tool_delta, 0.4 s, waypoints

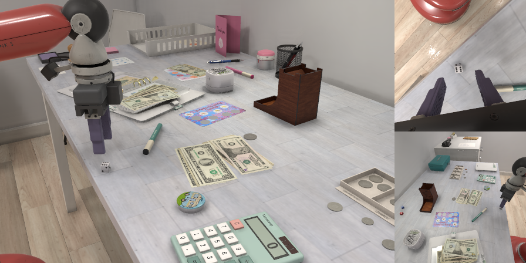R -187 329 653, 0 100 0, 0 0 100, 50. Camera 1145, -1 43 90, 100 2 0

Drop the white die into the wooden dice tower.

R501497502500500502500
